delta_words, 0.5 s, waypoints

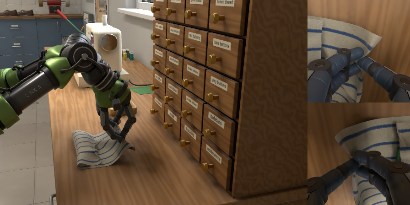R -89 364 836, 11 99 4, -95 11 -30, 0, tips 0 -8 145, 12 1 146, -12 2 146. L -119 363 943, 11 99 3, 95 -11 29, 0, tips 0 7 146, 12 -2 147, -12 -2 147. Base. Camera 426, 0 31 95, 100 -1 0

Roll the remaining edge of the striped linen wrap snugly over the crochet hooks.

R left 94 up 24 near 28 tipaway 5 cw 1 tipright 17t500533477i500474483m500475484 L left 96 up 24 near 29 tipaway 5 tipright 17t500466477i500527483m500527483
